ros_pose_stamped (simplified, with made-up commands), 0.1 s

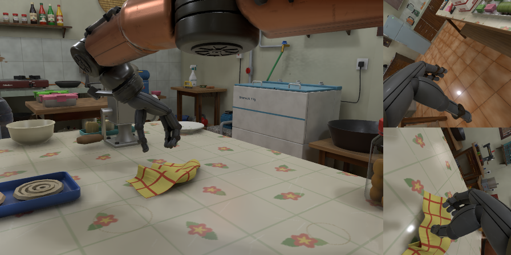R 141 -712 62, 0 22 -98, -100 -1 0, 40, tips 13 13 105, 18 65 105, 3 66 106, -10 66 102. L 614 -6 243, 0 0 -100, -100 0 0, 81, tips 13 10 103, 18 -89 104, 3 -89 105, -11 -90 102. Camera 437 -160 232, -56 -80 -21, -82 57 1
right_pose: {position: {x: 0.1405, y: -0.7125, z: 0.0616}, orientation: {x: -0.705, y: 0.701, z: 0.078, w: 0.076}}
right_gripper: {position: 0.0399}
right_thumb: {thumb_x: 0.0126, thumb_y: 0.0131, thumb_z: 0.1048}
right_index: {index_x: 0.0181, index_y: 0.0653, index_z: 0.1052}
right_middle: {middle_x: 0.0033, middle_y: 0.0657, middle_z: 0.1055}
right_ring: {ring_x: -0.0105, ring_y: 0.0664, ring_z: 0.1023}
left_pose: {position: {x: 0.6138, y: -0.0063, z: 0.2428}, orientation: {x: 0.707, y: -0.707, z: 0.000, w: 0.000}}
left_gripper: {position: 0.0806}
left_thumb: {thumb_x: 0.0126, thumb_y: 0.0103, thumb_z: 0.1033}
left_index: {index_x: 0.0178, index_y: -0.0890, index_z: 0.1043}
left_middle: {middle_x: 0.0034, middle_y: -0.0895, middle_z: 0.1053}
left_ring: {ring_x: -0.0106, ring_y: -0.0901, ring_z: 0.1021}

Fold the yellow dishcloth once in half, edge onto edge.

right_pose: {position: {x: 0.1379, y: -0.7149, z: 0.0623}, orientation: {x: -0.703, y: 0.703, z: 0.077, w: 0.076}}
right_gripper: {position: 0.0394}
right_thumb: {thumb_x: 0.0128, thumb_y: 0.0134, thumb_z: 0.1047}
right_index: {index_x: 0.0181, index_y: 0.0651, index_z: 0.1054}
right_middle: {middle_x: 0.0033, middle_y: 0.0653, middle_z: 0.1055}
right_ring: {ring_x: -0.0104, ring_y: 0.0665, ring_z: 0.1023}
left_pose: {position: {x: 0.6140, y: -0.0061, z: 0.2427}, orientation: {x: 0.707, y: -0.707, z: 0.000, w: 0.000}}
